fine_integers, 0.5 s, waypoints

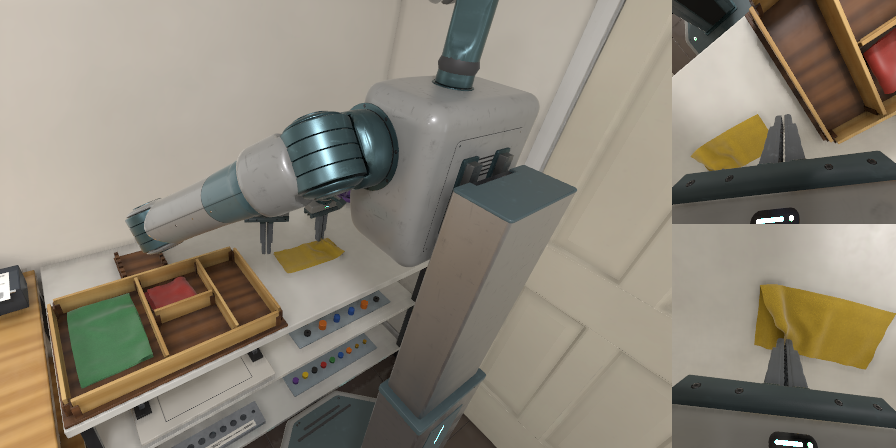R 553 -162 29, 1 -2 -100, -1 100 -2, 2. L 491 98 113, -1 0 -100, 43 90 -1, 4. Base. Camera -319 550 855, 62 -56 -56, -60 -79 12
55295,-16182,2939,-171,31331,-333,228,49127,9828,11281,-6961,-30579,67,420,0,0,0

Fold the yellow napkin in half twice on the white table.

54189,-15462,4818,-2552,31219,-68,418,49129,9809,11283,-6959,-30550,17,710,-3,-18,-8
